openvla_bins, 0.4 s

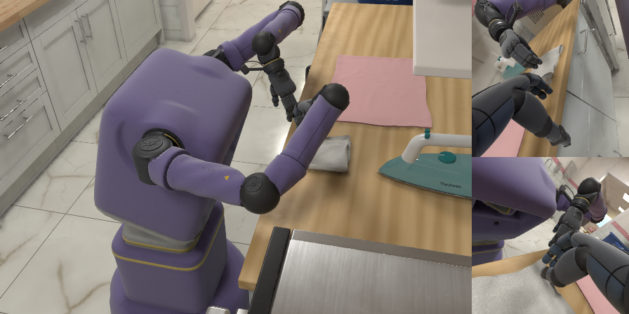R 187 -78 1351, 2 70 72, -31 -68 67, 5, tips 17 30 105, 26 51 106, 7 51 106. L 143 -143 1478, 18 75 63, -47 -50 73, 75, tips 17 5 106, 26 -86 107, 7 -86 107. Camera 1730, -6 -79 -61

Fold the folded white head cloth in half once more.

124 131 128 112 142 136 52 128 124 128 128 132 129 128 131 128 169 117 116 132 137 137 231 128 128 128 128 128 128 128 128 128
